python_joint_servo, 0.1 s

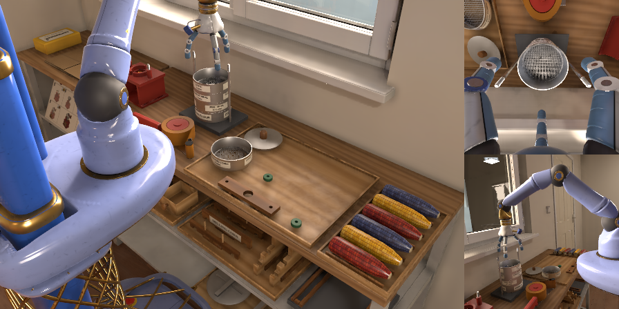R joints -32 42 -19 77 15 63 -50, 579 189 978, 1 0 -100, 49 87 1, 139, tips 0 -78 147, 67 38 147, -67 39 147. Torso joints 556. Base. Camera -382 -800 1591, 59 55 -59, 68 -74 -2
arm.servo_j([-0.555, 0.733, -0.337, 1.344, 0.254, 1.099, -0.870])
arm.gripper.move(0.139)
arm.move_thumb(0.000, -0.078, 0.147)
arm.move_index(0.067, 0.038, 0.147)
arm.move_middle(-0.067, 0.039, 0.147)
torso.move(0.556)
base.move(0.000, 0.000, 0.000)

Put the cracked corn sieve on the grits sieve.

arm.servo_j([-0.541, 0.623, -0.351, 1.439, 0.228, 1.119, -0.904])
arm.move_index(0.067, 0.039, 0.147)
arm.move_middle(-0.067, 0.038, 0.147)
